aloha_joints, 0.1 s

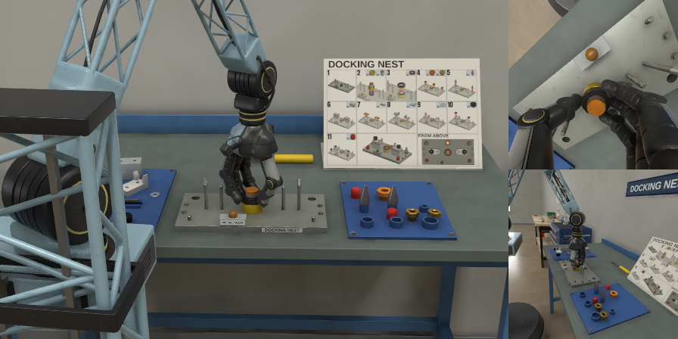R joints 31 25 4 123 -3 33 -81, 532 -248 52, 0 0 -100, 56 83 0, 43, tips 0 -30 175, 30 21 176, 0 37 179, -30 22 176. Torso joints 478. Base. Camera -911 -463 750, 91 13 -40, 14 -99 -1
[0.541, 0.437, 0.065, 2.139, -0.046, 0.569, -1.421, 0.29, 0.000, -0.030, 0.175, 0.030, 0.021, 0.176, 0.000, 0.037, 0.179, -0.030, 0.022, 0.176, 0.478, 0.000, 0.000, 0.000]

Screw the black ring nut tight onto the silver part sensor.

[0.430, 0.437, -0.058, 2.139, 0.038, 0.571, -1.023, 0.19, 0.000, -0.026, 0.174, 0.030, 0.025, 0.177, 0.000, 0.027, 0.177, -0.030, 0.027, 0.177, 0.478, 0.000, 0.000, 0.000]
